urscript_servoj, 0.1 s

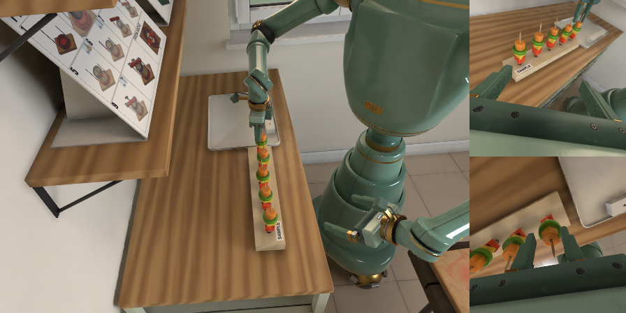R joints 37 49 -55 108 90 -109 134, 390 -264 906, 0 0 -100, -77 -63 0, 40. L joints 32 33 -28 76 128 -89 -55, 486 162 972, 5 -89 -45, -100 -5 0, 110. Torso joints 428. Camera 986 400 1719, -41 -56 -72, -77 64 -6
servoj([0.6529, 0.8594, -0.9561, 1.8936, 1.5662, -1.8996, 2.3373]) # right
rq_move(161) # right
servoj([0.5587, 0.5820, -0.4922, 1.3318, 2.2421, -1.5505, -0.9594]) # left
rq_move(0) # left
set_torso([0.428])

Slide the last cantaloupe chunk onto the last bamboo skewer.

servoj([0.6902, 0.8840, -0.9441, 1.8942, 1.6254, -1.9281, 2.3315]) # right
